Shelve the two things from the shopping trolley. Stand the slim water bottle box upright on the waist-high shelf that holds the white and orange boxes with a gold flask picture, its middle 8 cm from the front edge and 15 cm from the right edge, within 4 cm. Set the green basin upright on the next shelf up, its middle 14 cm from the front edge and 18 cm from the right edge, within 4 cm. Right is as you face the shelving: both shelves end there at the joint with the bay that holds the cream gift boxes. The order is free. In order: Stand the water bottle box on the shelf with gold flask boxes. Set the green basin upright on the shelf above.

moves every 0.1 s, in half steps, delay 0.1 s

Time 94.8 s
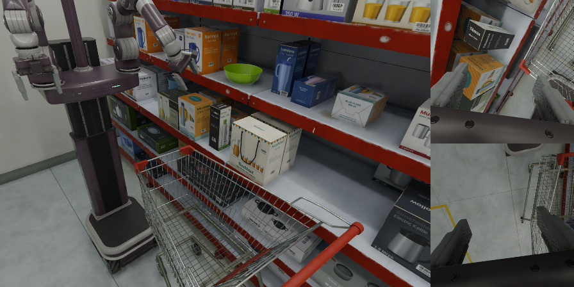C532 R355591468500600500574500567094e328495519 L479597539537586536454551427094e417517564

hold
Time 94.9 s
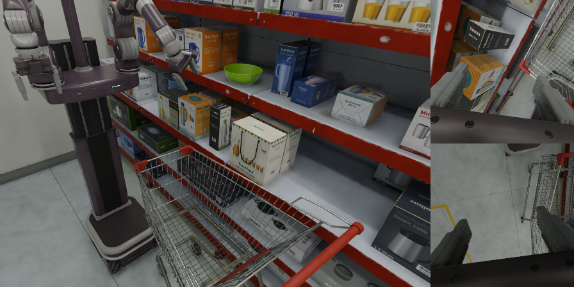C532 R355591468500600500574500567094e328495519 L479597539537586536454551427094e417517564

done
